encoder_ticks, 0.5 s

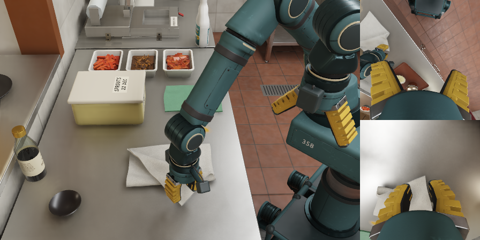R joints -13 45 -32 101 3 36 87, 557 -265 48, 0 0 -100, 99 -15 0, 36. L joints -38 26 -1 93 -16 74 43, 462 -46 335, 0 0 -100, 0 100 0, 87. Torso joints 111. Camera 965 105 752, -55 -52 -65, -69 73 0
1897,2555,1689,3195,2080,2453,3037,36,1616,2345,2036,3106,1865,2889,2541,87,111

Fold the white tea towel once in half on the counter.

1943,2582,1716,3198,2072,2414,2977,35,1616,2345,2036,3106,1865,2889,2541,87,111
